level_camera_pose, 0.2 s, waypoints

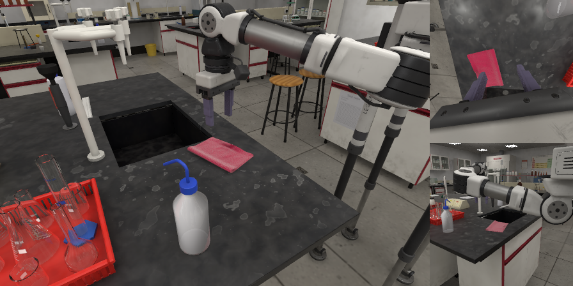R 4 275 573, 0 100 1, -66 0 -75, 64. Camera 481, -1 53 85, 100 3 0
R501569393500600501434500425064

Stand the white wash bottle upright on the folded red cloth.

R492554361498600498434497425064
